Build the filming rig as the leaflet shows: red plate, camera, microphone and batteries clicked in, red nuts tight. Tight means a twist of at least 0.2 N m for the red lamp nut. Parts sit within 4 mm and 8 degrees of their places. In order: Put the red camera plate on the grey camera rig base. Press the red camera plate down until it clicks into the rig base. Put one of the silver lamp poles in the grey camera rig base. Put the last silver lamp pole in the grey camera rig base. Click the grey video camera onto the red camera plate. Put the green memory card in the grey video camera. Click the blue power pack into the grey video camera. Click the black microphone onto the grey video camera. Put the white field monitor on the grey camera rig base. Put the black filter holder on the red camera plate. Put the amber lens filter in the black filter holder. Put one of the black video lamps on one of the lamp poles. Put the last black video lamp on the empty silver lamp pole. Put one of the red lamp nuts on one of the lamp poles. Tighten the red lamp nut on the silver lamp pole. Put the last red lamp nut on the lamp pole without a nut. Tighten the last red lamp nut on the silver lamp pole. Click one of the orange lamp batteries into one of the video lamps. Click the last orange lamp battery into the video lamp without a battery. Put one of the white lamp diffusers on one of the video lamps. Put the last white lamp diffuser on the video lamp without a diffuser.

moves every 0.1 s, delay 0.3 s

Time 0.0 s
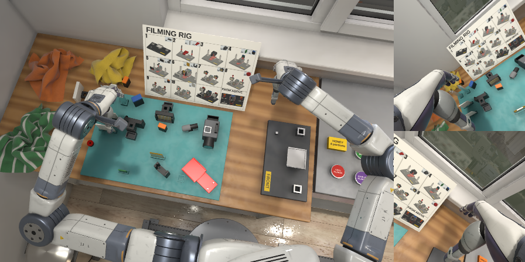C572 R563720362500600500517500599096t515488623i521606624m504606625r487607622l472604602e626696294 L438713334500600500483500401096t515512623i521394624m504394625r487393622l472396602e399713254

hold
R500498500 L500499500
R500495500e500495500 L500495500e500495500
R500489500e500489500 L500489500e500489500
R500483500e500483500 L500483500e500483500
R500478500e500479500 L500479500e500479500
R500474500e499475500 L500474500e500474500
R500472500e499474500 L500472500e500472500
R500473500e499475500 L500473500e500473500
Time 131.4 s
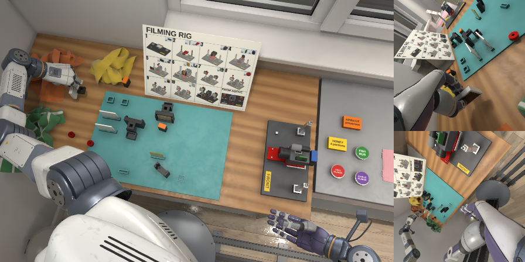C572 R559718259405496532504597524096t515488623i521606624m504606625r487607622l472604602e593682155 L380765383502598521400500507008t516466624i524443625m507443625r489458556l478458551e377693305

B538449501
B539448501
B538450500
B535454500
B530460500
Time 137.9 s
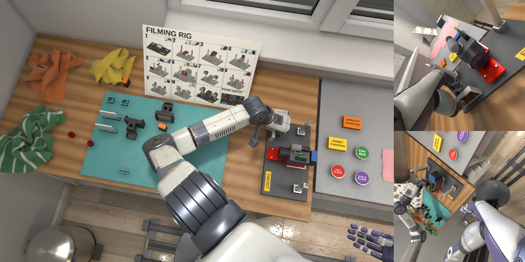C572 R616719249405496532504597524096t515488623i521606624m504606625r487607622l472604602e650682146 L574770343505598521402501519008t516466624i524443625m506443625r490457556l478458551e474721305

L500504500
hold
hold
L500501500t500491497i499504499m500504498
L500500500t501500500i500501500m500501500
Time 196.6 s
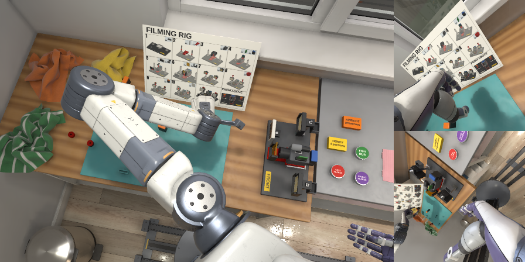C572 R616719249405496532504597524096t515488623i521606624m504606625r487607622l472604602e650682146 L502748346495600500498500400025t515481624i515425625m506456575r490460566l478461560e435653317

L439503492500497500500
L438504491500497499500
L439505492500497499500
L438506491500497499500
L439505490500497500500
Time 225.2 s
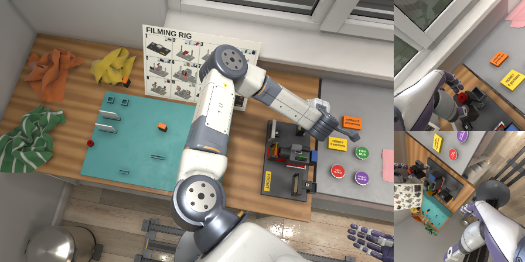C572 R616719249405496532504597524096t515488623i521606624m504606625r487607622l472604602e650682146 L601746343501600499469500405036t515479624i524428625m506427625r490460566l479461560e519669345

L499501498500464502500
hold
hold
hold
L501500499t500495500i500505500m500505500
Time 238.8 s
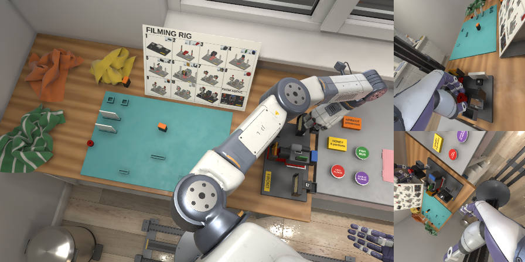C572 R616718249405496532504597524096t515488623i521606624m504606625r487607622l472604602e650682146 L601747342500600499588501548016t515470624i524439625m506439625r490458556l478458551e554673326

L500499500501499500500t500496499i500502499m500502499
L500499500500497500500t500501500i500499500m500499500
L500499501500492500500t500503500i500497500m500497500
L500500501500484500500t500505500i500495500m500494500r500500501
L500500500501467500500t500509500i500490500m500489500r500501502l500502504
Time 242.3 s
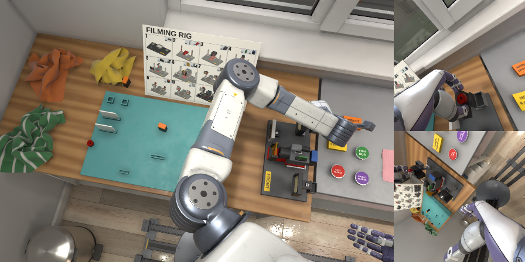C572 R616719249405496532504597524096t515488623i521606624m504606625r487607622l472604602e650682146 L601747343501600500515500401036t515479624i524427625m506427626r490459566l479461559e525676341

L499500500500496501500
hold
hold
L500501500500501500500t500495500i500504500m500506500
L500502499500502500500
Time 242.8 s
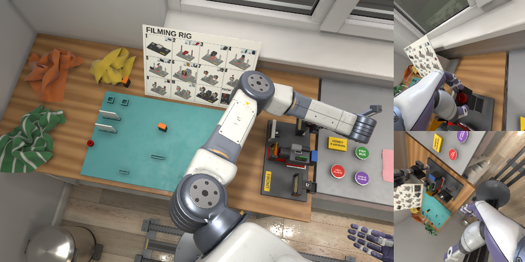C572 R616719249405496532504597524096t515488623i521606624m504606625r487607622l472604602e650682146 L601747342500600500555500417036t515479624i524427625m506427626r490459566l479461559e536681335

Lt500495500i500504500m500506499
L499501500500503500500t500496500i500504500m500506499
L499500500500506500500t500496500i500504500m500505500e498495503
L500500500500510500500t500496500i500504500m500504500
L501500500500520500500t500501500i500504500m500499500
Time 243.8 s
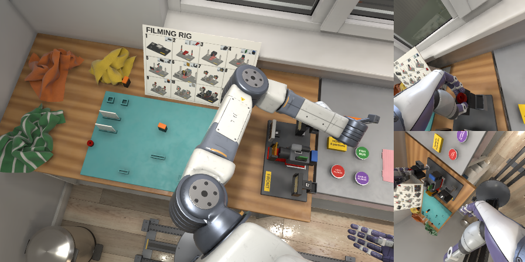C572 R616719249405496532504597524096t515488623i521606624m504606625r487607622l472604602e650682146 L601747342500600500525500403021t515473625i524437625m506436625r490459566l479461559e531679338

L499499500500561499500t500492498i499502499m500504499
L499499500500560499500t501484496i498505498m500507497r500500497l500499498
L499500500499555500500t501478493i498507496m500510496l501500497e471477507
L499500501499550500500t500482494i499508497r500500497l501499497
L500499501499543499500i499509497m500510496r500500497l501499497e500471503
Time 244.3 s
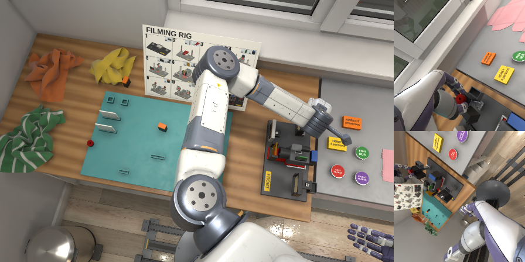C572 R616719249405496532504597524096t515488623i521606624m504606625r487607622l472604602e650682146 L601747342499600500426499432016t516470624i524442625m506437625r490459565l479461559e508668346

L501499501499533499500t499483495r500500497
L501499501499525499500i498508497r500500497l500500498e514471501
L501500501500521500500t499484495i498506497r500500497l500500498
L500499502500520500500t498487496i499504498m499508497l500500498e505493500
L501499502500520500500t498488496r500499497l500499498
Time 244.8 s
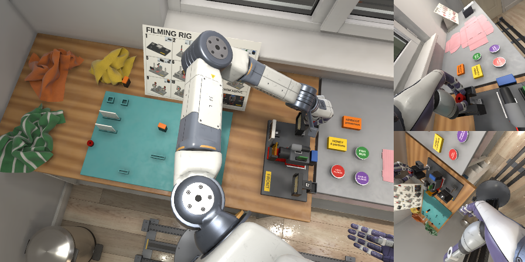C572 R616718249405496532504597524096t515488623i521606624m504606625r487607622l472604602e650681146 L601747342499600500401499489014t517469624i524443625m507437625r490459561l479460555e506658348

L501500501500523500500t498488497l500499498e487533499
L500500501500529500500t498486496i499506498e489542497
L499500501500534500500t498484495m500509496r499499499l500499499e494546494
L500500501499538499500t498482494i498507498m500510496
L501500501499546500500r499498499
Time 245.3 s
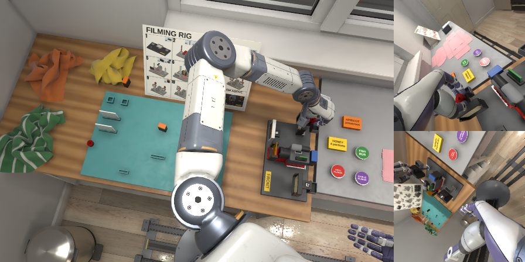C572 R616718249405496532504597524096t515488623i521606624m504606625r487607622l472604602e650682146 L601747342499600501403499524015t517470624i524442624m506437625r490459557l479459552e508657348

L501500500500554500500m500511496
L501500500500561500500
L500500500500562500500
L501500500500562501500
L500500499500562501500e568495473
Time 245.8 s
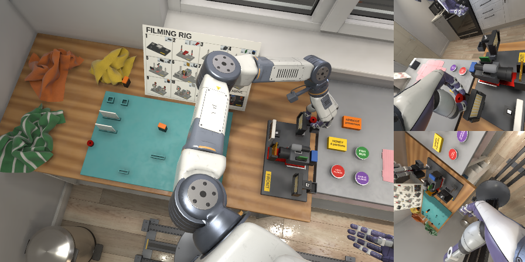C572 R616719249405496532504597524096t515488623i521606624m504606625r487607622l472604602e650682146 L601747342500600501444500583014t516469624i523443625m506437625r490457556l478458551e514673344

L501500499501562501500
L501499499501562501500
L501500499501562502500
L501500499501558502500e528491480
L500499500501540501500
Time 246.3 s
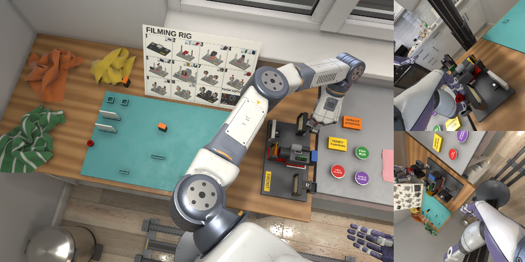C572 R616719249405496532504597524096t515488623i521606624m504606625r487607622l472604602e650682146 L601747342502600499550500587014t516469624i523443625m506437625r490457556l478458551e547674331

L500499500501518501500
hold
L500500500
Lt497489497i500503499m500509496
Lt498494498i500502499m500504498
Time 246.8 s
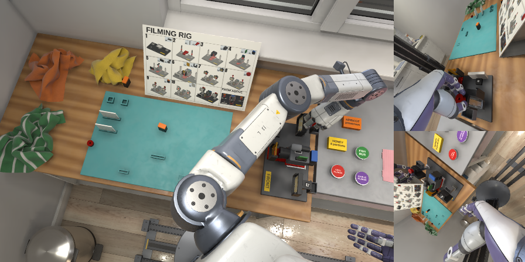C572 R616719249405496532504597524096t515488623i521606624m504606625r487607622l472604602e650682146 L601747342501600499588500548014t516469624i523443625m506437625r490457556l478458551e554672327

L500500500501499500500t501500500i499500500m500501500
L500500500501495500500t500502500i500498500m500498500
L500499500500490500500t500503500i500496500m500496500
L500499500500478500500t500509500i500487500m500491500r500501502l500501501
L499500500500461500500t500508500i500485500m500492500r501504504l501503503
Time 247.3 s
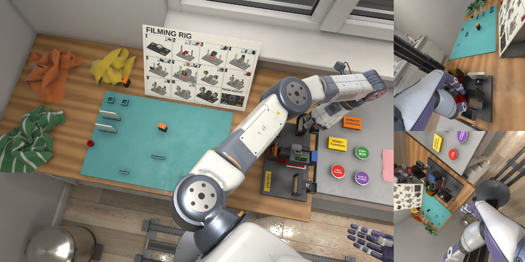C572 R616719249405496532504597524096t515488623i521606624m504606625r487607622l472604602e650682146 L601747342500600500587500549017t516471624i523442625m506436626r490457556l478458551e555672327

L499500500500448500500t500505500i500490501m500495500r500501505l501502505e473504518
L499500500500442500500t499501500m500499500r500501503
L499500500500441500500r500499505l500500502
L499500500500441499500i500501500l500500502e442502530
L500499501500441499500
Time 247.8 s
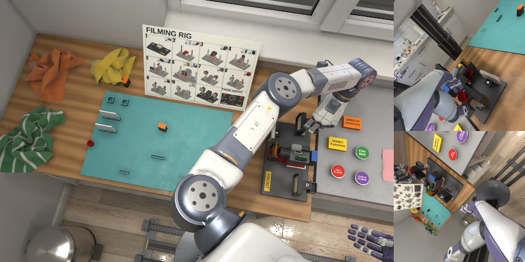C572 R616719249405496532504597524096t515488623i521606624m504606625r487607622l472604602e650682146 L601747342500600501540500592037t516479624i524427626m506427626r490459561l479461555e546674332

L500499500500441499500r500500502l500500502e437496523
L500499500500441499500
L499499500500441499500r500501501l500500502
L500499499500445498500r500501501e454485510
L500499498500454498500l501500501e471475508
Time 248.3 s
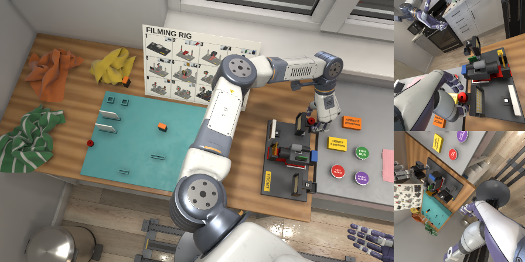C572 R616719249405496532504597524096t515488623i521606624m504606625r487607622l472604602e650682146 L601747342499600501455498589037t515479624i524428626m506427626r490459565l478461558e524674342

L501499498500462498500e489462507
L501500499500467499500e504454505
Re500501500 L500500500500472499500
L500500500500477500500
L499501499500480500500
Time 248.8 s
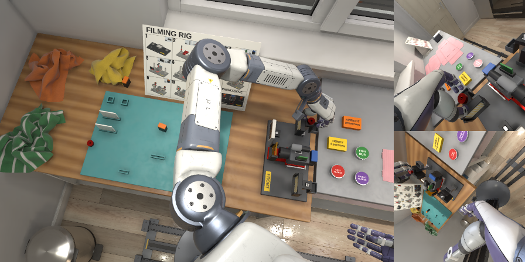C572 R616718249405496532504597524096t515488623i521606624m504606625r487607622l472604602e650682146 L601747342499600501403499525037t515479624i524428626m506427626r490460566l479461559e507660347

L500499499499480500500e504491500
L499500499499481500500
L500500500500479500500
L500500501500469500500
L500500501500459500500e497530498
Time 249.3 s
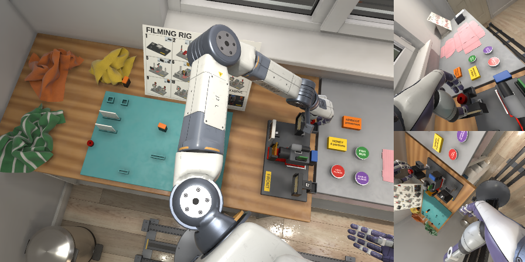C572 R616719249405496532504597524096t515488623i521606624m504606625r487607622l472604602e650682146 L601747342500600500400500494037t515479624i524428626m506427626r490460566l479461559e510651348

L501499501501450500500
L502499501501445500500e523521495
L502500500501442500500
L501500500501441500500e543519489
L500501499501440500500
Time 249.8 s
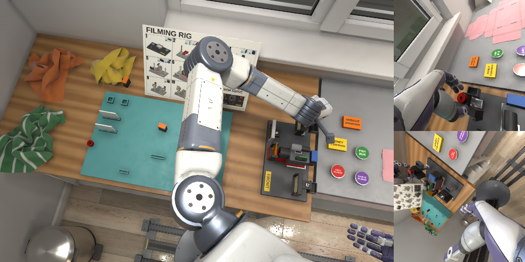C572 R616719249405496532504597524096t515488623i521606624m504606625r487607622l472604602e650682146 L601747342499600500422499438037t515479624i524428626m506427626r490460566l479461559e507663347

L500501499500440501500e546518483
L500501499500441501500
L500500499500442501500
L499501498500455501500e530514483
L499501498499476501500
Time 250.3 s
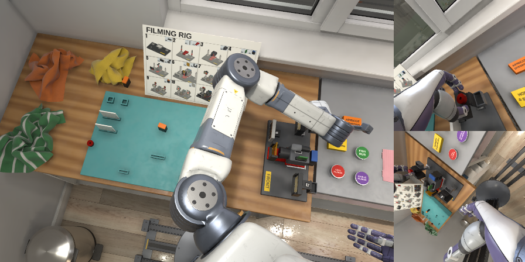C572 R616719249405496532504597524096t515488623i521606624m504606625r487607622l472604602e650682146 L601747343501600500518500402037t515479624i524428626m506427626r490460566l479461559e529674340

hold
hold
hold
L501500500t500495500i500506500m500506500
L502501501500501500500
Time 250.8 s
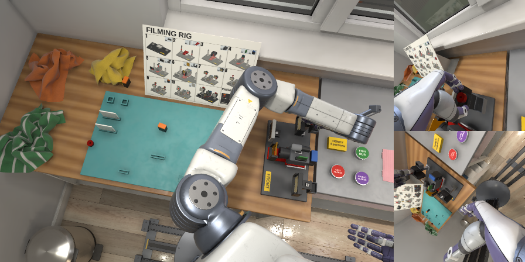C572 R616719249405496532504597524096t515488623i521606624m504606625r487607622l472604602e650682146 L601747342500600500555500417037t515479624i524428626m506427626r490460566l479461559e537678336

L502501501500502500500t500495500i500506500m500506500
L501501501500503500500t500496500i500506500m500506500
L500500500500506500500t500496500i500506500m500506500
L499500500500510500500t500496500i500506500m500506500
L499500500500520500500t500501500i500506500m500501500
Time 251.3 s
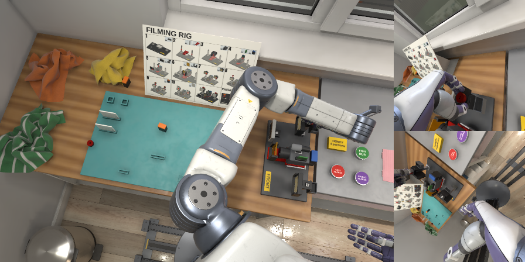C572 R616719249405496532504597524096t515488623i521606624m504606625r487607622l472604602e650682146 L601747342500600500554500416025t515474624i524434626m506434626r490460566l479461559e537678336

L500500500500530500500t500495499i500503499m500503499
L500500500500543500500t501487497i499505498m500506497r500500498l500500498e474485515
L500500500500553500500t501479494i498506497m500510496r500500497
L499500501500558500500t501479493i498508497m500510495l501500497e458479518
L499500500500560500500t500479493i499509497m500512495r500500497
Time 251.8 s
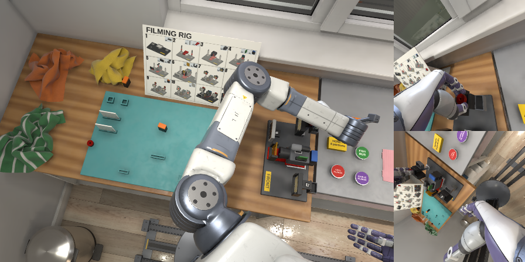C572 R616719249405496532504597524096t515488623i521606624m504606625r487607622l472604602e650682146 L601747342500600500525500403019t516473625i524441626m506438626r490460566l479461559e532676339

L499500500500561500500i499509497r500500497l501499498e457481512
L500499500500559499500t500481494r500500497l500500498
L500499500499550499500r500500497l500500498e473481506
L500500501499539499500
L500500501499532500500t500480493r500499497l500499498
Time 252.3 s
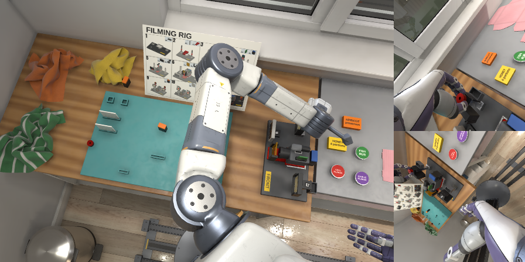C572 R616718249405496532504597524096t515488623i521606624m504606625r487607622l472604602e650682146 L601747342499600500434500424016t516470624i524441625m507438626r490460561l479460555e514667346

L500500500499531500500e500477502
L500500500499528500500
L500499501500526499500r499499498l500499498
Re499500500 L500499501500524500500e512481499
L501500502500521500500
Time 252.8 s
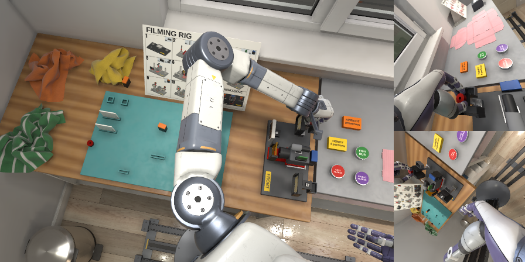C572 R616719249405496532504597524096t515488623i521606624m504606625r487607622l472604602e650683146 L601747342499600500403499478016t516470624i524441625m507438626r490459558l479460553e507658348

L501500501500520500500t499480494r500498499
L500500500500522500500
L499500500500526500500
L499500500500529500500
L500500500500531499500
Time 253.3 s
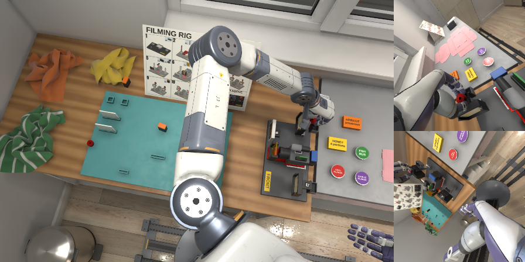C572 R616719249405496532504597524096t515488623i521606624m504606625r487607622l472604602e650683146 L602747342499600500401499514016t516470624i524441625m507438626r490458556l478459551e510653348

L500500500500532499500
L501499499499531500500
L500499500500531500500
L500500500500531500500e525508494
L500500500500531500500t500480493i498507498m499513494
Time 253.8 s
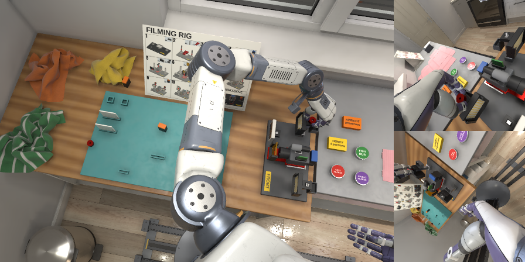C572 R616719249405496532504597524096t515488623i521606624m504606625r487607622l472604602e650683146 L601747342500600500419500559016t516470624i524442625m507438626r490457556l478459551e509666347

L500500499500531500500
L500500499500531500500
L500500500501531500500e535501491
L501500501501530501500
L501500501501531501500
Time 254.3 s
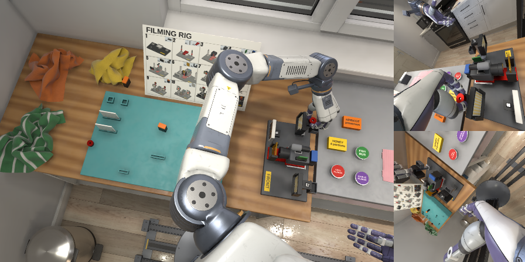C572 R616719249405496532504597524096t515488623i521606624m504606625r487607622l472604602e650683146 L601747342501600500458501591016t516470624i524441625m507438626r490457556l478459551e521671344

L501500500500531501500
L500500500500531500500
L500500500501531500500
L500500500501530500500
L500500499501527501500
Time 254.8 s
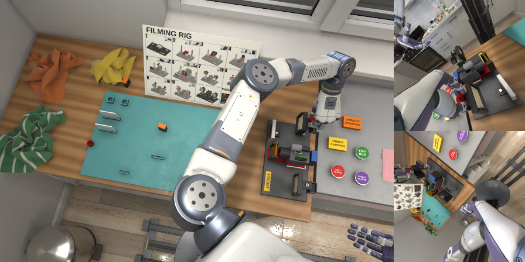C572 R616719249405496532504597524096t515488623i521606624m504606625r487607622l472604602e650683146 L601747342500600499508500600016t516470624i523441625m507438626r490457556l478459551e536672338

L500500500501520501500e519497489
L501500500501514501500
L501500501501511500500
L500500500500510500500t497480493i499508497
L499500501500497500500
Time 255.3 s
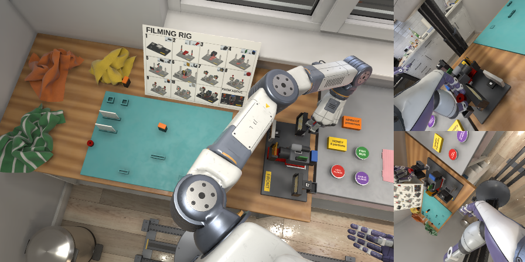C572 R616719249405496532504597524096t515488623i521606624m504606625r487607622l472604602e650683146 L601747342500600500548500588016t517470624i523441626m507438626r490457556l478459551e548672332

L500500500
hold
hold
hold
L500501500500499500500t498489497i499504499m499507497
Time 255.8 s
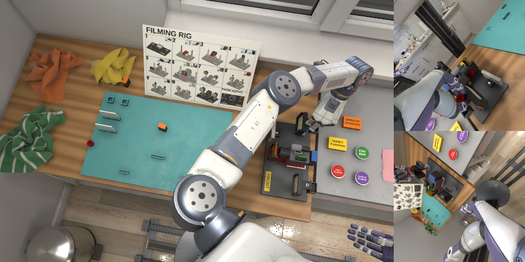C572 R616719249405496532504597524096t515488623i521606624m504606625r487607622l472604602e650683146 L601747342500600500550500586015t516470624i524441625m507438626r490457556l478459551e549672331

L500502500500497500500t500499500i500501500m500501500
L499502500500494500500t500502500i500498500m500498500
L499502500500490500500t500504500i500496500m501496500
L499502501500479500500t500508500i501488500m500491500r500501502l500501501
L500501501500467500500t499508500i500488500m500491500r500502504l500501503e471499517
L499500500500460500500t499504500m500495500r500503505l501502506
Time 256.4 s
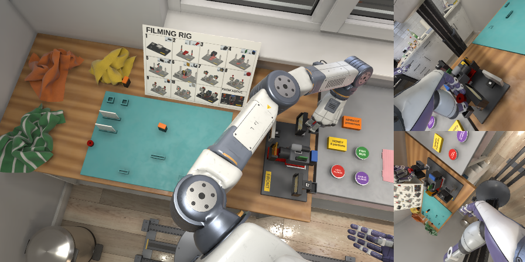C572 R616719249405496532504597524096t515488623i521606624m504606625r487607622l472604602e650683146 L601748342500600500546500589019t516473625i524440625m506436626r490457556l478459551e547673332

L499499500500461500500t499500500i499497500r500501506
L499499500500474500500r500501503l500500503
L500499500500488499500r500500502l500500503
Lr500500502l500500502
Lr500500502
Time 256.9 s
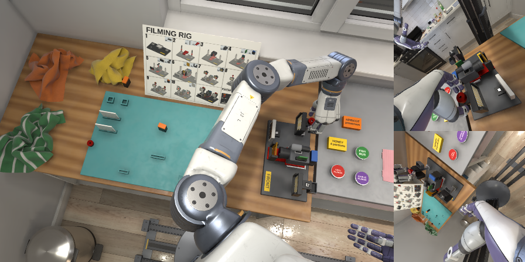C572 R616719249405496532504597524096t515488623i521606624m504606625r487607622l472604602e650683146 L601748342499600500499500600037t515479625i524428625m507428626r490460561l479461556e535673339

Lr500500502l500500501
L500501500500502500500r500500502
L500501500500504500500
L501500500500505500500
L501500500
